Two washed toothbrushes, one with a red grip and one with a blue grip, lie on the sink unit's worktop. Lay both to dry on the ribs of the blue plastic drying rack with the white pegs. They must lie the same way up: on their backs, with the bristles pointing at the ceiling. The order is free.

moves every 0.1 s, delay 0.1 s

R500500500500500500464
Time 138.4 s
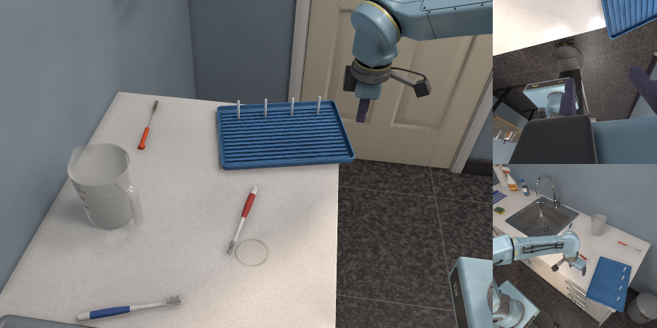C544 R556637429500600500515500599072e621561385

R498501500500502500500
R494502499500504500500
R489502498500507500500
R485503497500510500500
R481505497500513500500
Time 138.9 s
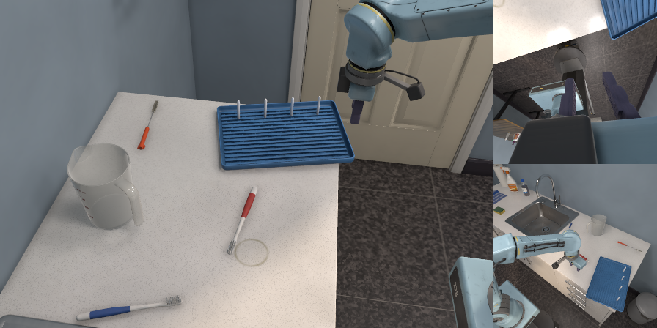C544 R554638428500600500521500598038e619562386

R477506497500516500500
R475507496500518500500
R474508495500518500500
R474509496500518500500
R475508496500518500500
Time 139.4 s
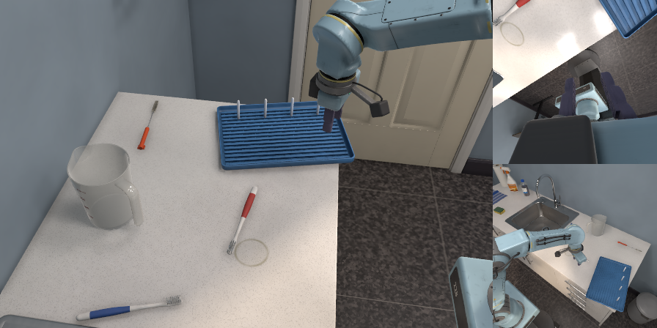C544 R541641426500600500550500587036e610565390

R476509496500518500500
R476511495500518500500
R475512496500518501500
R475512497500518501500
R477512497500518500500
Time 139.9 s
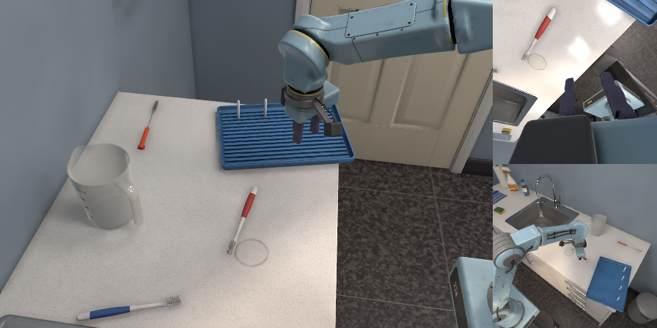C544 R528647424500600500576500565036e599570392

R477514497500518500500
R477515497500518500500
R478515497500518500500
R479516497500518500500
R480517497500518500500
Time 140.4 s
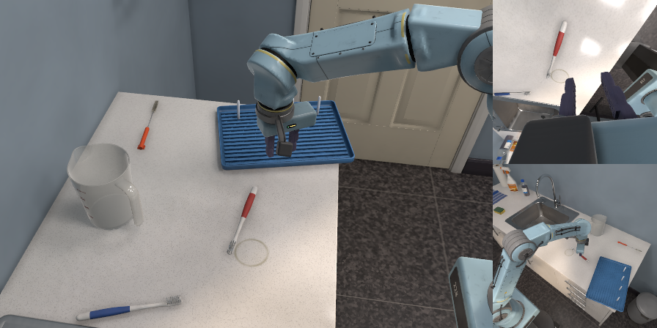C544 R514655422500600500595500532036e587577393

R481519497500518500500
R482520497500518501500
R483521497500518501500
R486522497500517500500
R488523498500517500500
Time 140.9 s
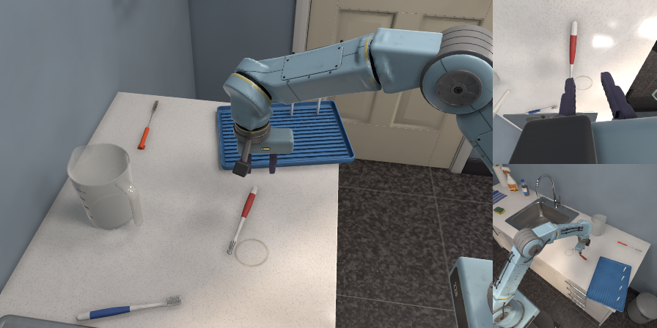C544 R505665420500600500600500501036e576585392

R490524498500518500500
R492523499501515500500e489511501
R495520499500510500500e492509502
R498515500500505500500e494507501
R498511499500502500500
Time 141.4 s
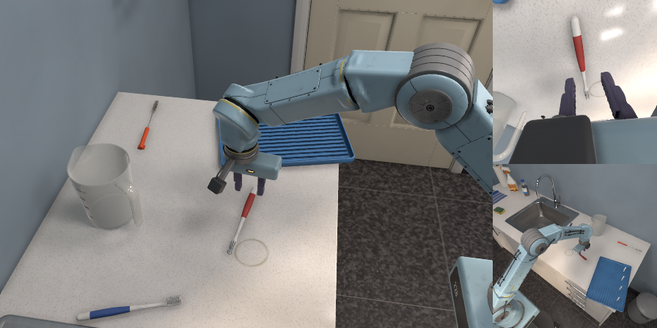C544 R500678420500600500596500472036e569592392

R499507499
hold
hold
hold
R500501500
R500502499
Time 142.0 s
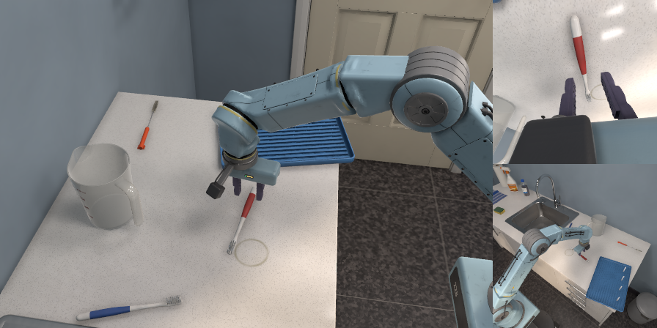C544 R500680419500600500596500471036e568594392

R501504499
R501505500
R501506501
R502506500
R502505500
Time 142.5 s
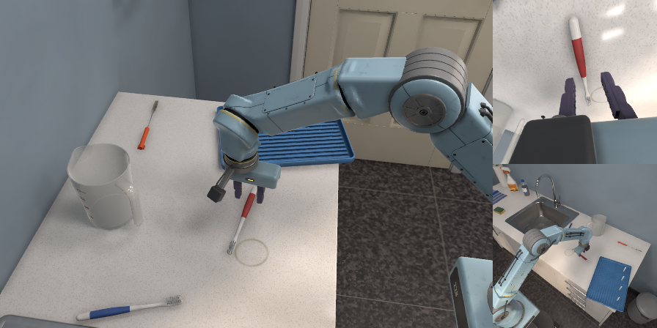C544 R500683419500600500596500471036e567594392

R501505500
R501506500
R501505500
R501505500500500501500
R501506501
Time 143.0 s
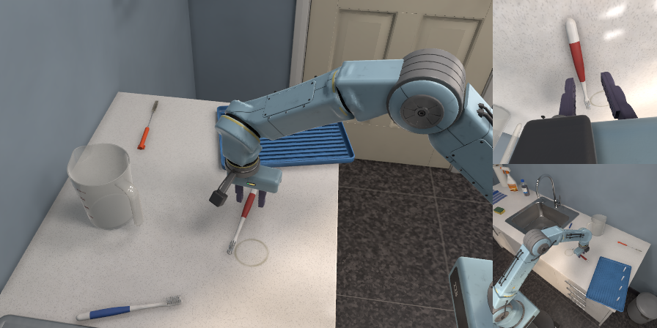C544 R501686419500600500596500471036e567595393

R501505500
R500505500
R500506500
R501506500
R501506500
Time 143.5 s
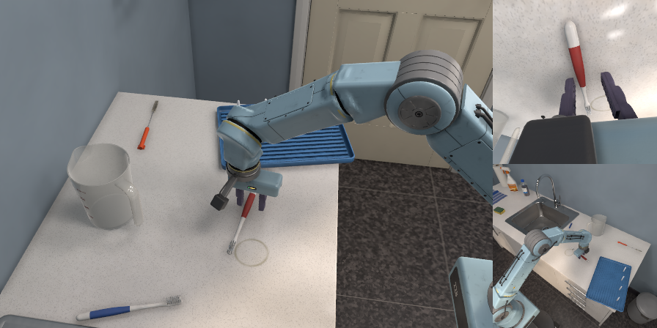C544 R501689419499600500596500471036e566596393

R500506500
R500506500
R500506500
R499505500
R499504500
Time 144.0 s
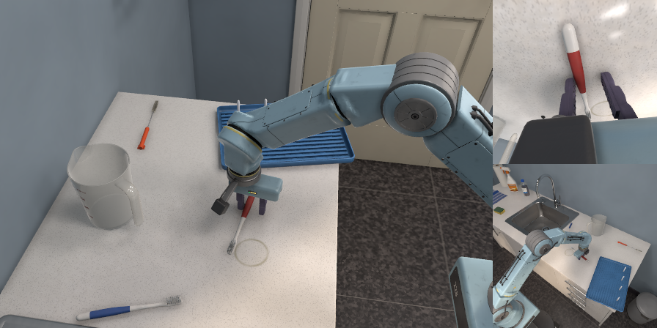C544 R501692419499600500596500471036e565597393

R500503500
hold
hold
hold
R500500500500500500490
hold
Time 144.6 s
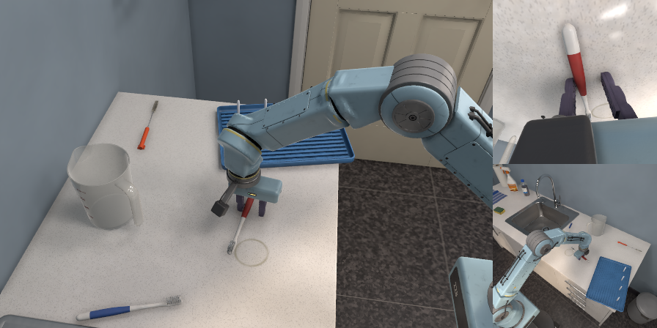C544 R501693419499600500596500471036e565598394

hold
hold
R500500500500500500492
hold
hold
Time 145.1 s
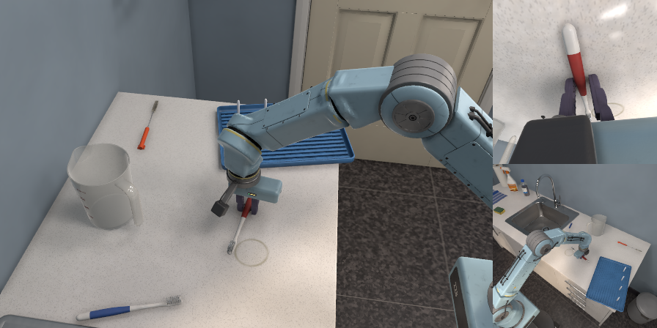C544 R501693419499600500596500471018e565598394

hold
R500500500500500500493
hold
R500500500500500500494
hold
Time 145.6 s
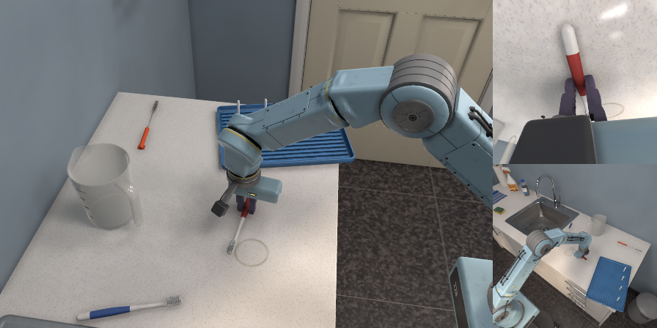C544 R501693419499600500596500471014e565598394

hold
R500500500500500500504
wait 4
R500494500
R500488501
R500483503
R501480507
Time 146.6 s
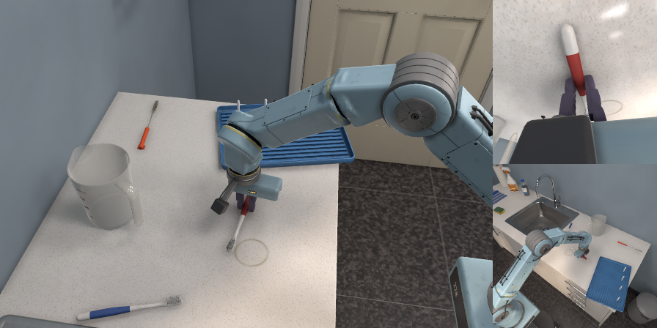C544 R501691419499600500596500471014e565597393

R502476512500494500500
R504475518500488500500
R505476524500486500500
R506480527500485500500
R506484529500484500500
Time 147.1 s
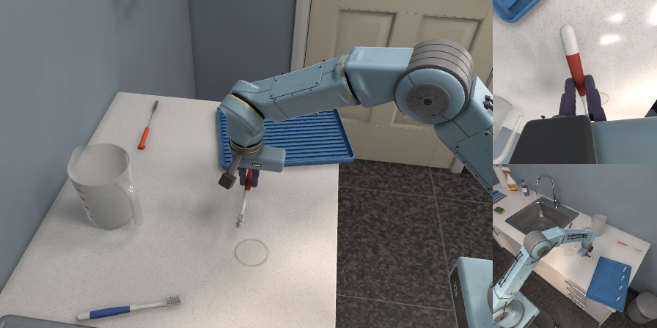C544 R503678427499600500599501485014e570593397

R506487530500484500500
R506490531500484500500
R507492534500484500500
R507494534500485500500
R507496533500485500500
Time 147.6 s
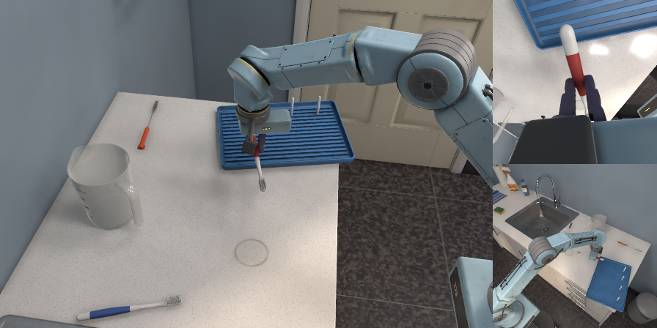C544 R506671444500600499599501516014e574594407

R507498533501484500500
R507501534500484500500
R507503534500485500500
R507506533500485500500
R507509532500485500500
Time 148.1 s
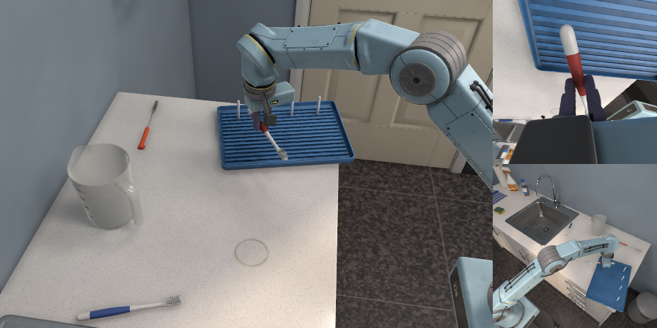C544 R510671463500600499590500544014e575601418

R506511531500487500500
R506515529501493500500
R505519526
R503521518
R502521512
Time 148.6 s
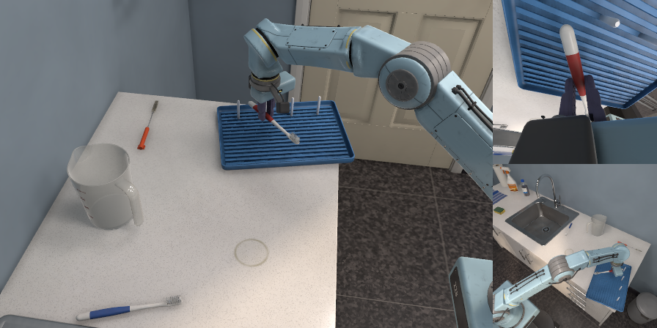C544 R513678479500600500580500559014e575613428

R501517506
R500512503
R500506501
hold
hold
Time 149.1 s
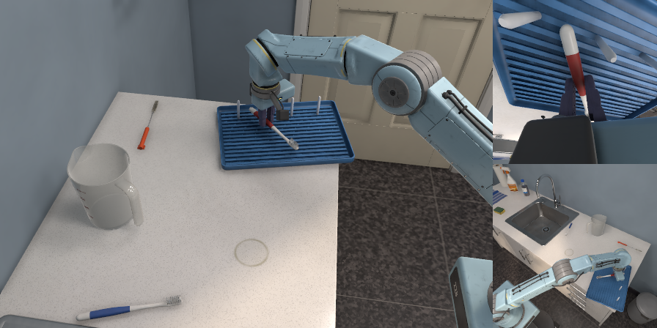C544 R514686483500600500581500559014e574618431

hold
R500501499
R500503499
R500505500
R501505500
R501505500
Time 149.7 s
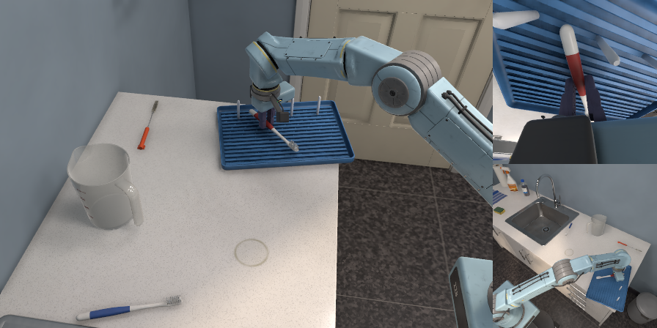C544 R514687483500600500581500559014e574618431

R500504500
R500505500e502503504
R500504500
R500503501
R499503500
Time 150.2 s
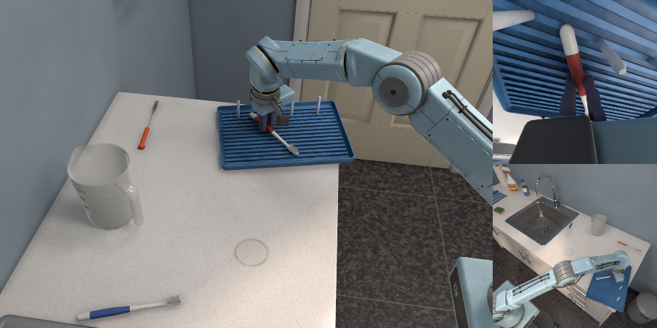C544 R514690483500600500581500559014e575619432

R500503500
hold
R500501501
hold
R500501500
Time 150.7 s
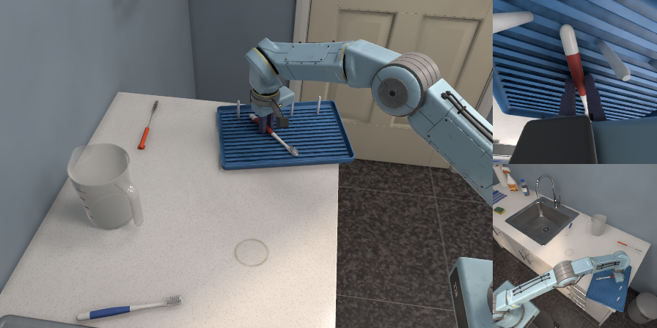C544 R514691483500600500581500559014e575619432

hold
R500501500
hold
R500501500
R501501500
R500502500
R500500500
hold
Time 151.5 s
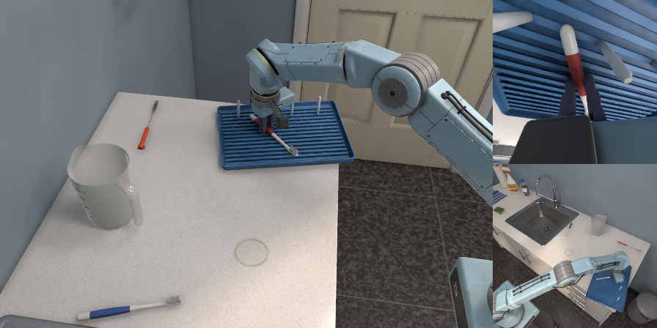C544 R514691483500600500581500559014e575620432

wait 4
R500500500500500500514
R500500500500500500503
R500500500500500500508
hold
hold
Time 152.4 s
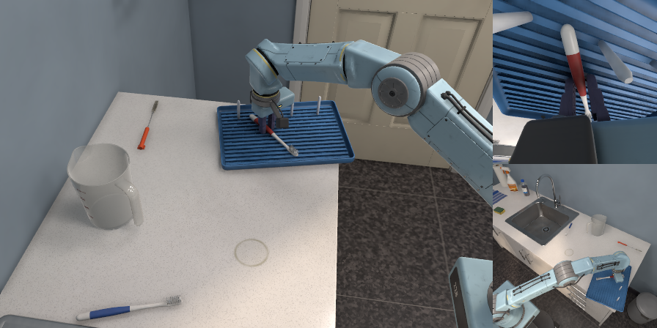C544 R514691483500600500581500559017e575619432

hold
R500500500500500500506
R499500499
R499500499500500500508
R499500499
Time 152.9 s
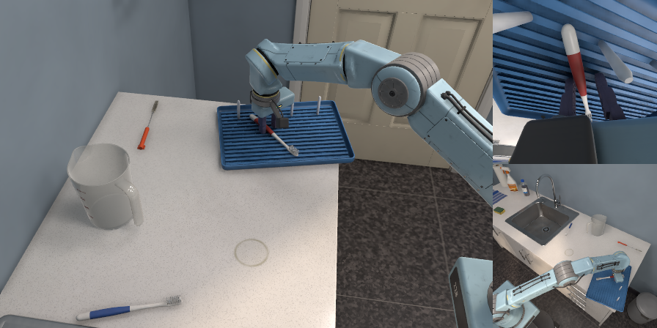C544 R514691483500600500581500559028e575619432

R499498500
R499494500
R499489500
R500483500
R500479500
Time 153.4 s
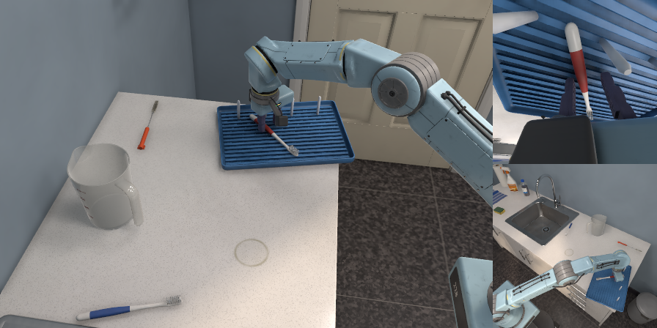C544 R513690482500600500581500559036e574619432

R500475500
R499476500
R500486500
R500497500
hold
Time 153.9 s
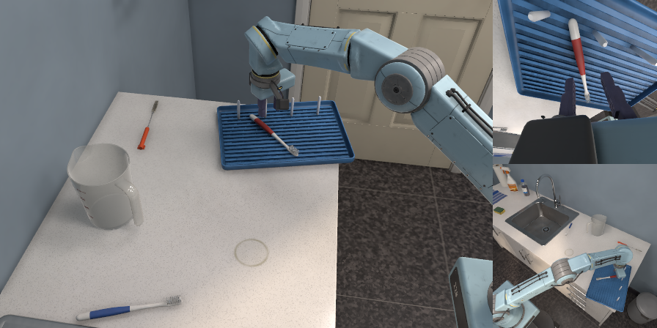C544 R513678482500600500581500559036e575616430

hold
R499495494
R499489487
R498485478
R498484470500499500500
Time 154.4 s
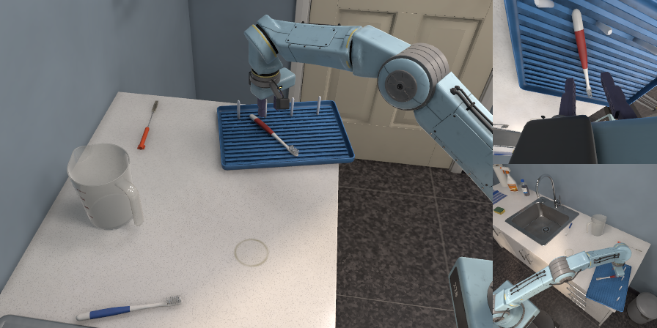C544 R513675479500600500581500559036e575613428

R496483460500495502500
R494483452501490503500
R492486449502487504500
R490489448501486504500
R489490449501487504500
